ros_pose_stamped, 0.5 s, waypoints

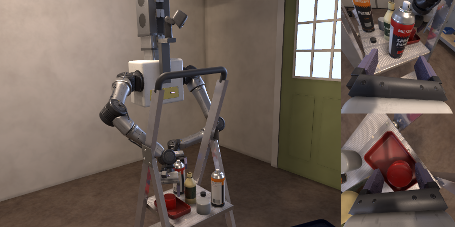R 549 -296 787, 37 -21 -91, -50 -87 0, 77. L 369 -123 821, 84 -47 -25, -49 -87 0, 88. Base. Camera 1568 -939 1465, -81 54 -23, 56 83 -4
right_pose: {position: {x: 0.5486, y: -0.2959, z: 0.7871}, orientation: {x: 0.944, y: -0.251, z: 0.209, w: 0.056}}
right_gripper: {position: 0.0765}
left_pose: {position: {x: 0.3686, y: -0.1230, z: 0.8210}, orientation: {x: 0.766, y: -0.201, z: 0.591, w: 0.154}}
left_gripper: {position: 0.0882}
base: {forward: 0.0000, left: 0.0000, turn_left: 0.000}

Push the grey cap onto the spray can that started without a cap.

right_pose: {position: {x: 0.6107, y: -0.2560, z: 0.8690}, orientation: {x: 0.978, y: -0.115, z: 0.169, w: 0.029}}
right_gripper: {position: 0.0788}
left_pose: {position: {x: 0.3686, y: -0.1230, z: 0.8210}, orientation: {x: 0.767, y: -0.200, z: 0.590, w: 0.153}}
base: {forward: -0.0001, left: 0.0000, turn_left: 0.000}
